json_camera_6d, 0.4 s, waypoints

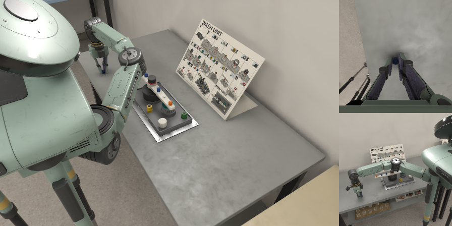R -352 -229 1403, 0 72 69, 87 -35 36, 14. Base. Camera 824, 0 -72 -69
{"arm": {"position": [-0.352, -0.229, 1.403], "rotation": [-0.499, -0.600, 0.625, 0.866, -0.346, 0.360], "gripper": 0.014}, "base": [0.000, 0.000, 0.000]}

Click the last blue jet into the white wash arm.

{"arm": {"position": [-0.351, -0.255, 1.374], "rotation": [-0.499, -0.600, 0.625, 0.866, -0.346, 0.360], "gripper": 0.009}, "base": [0.000, 0.000, 0.000]}
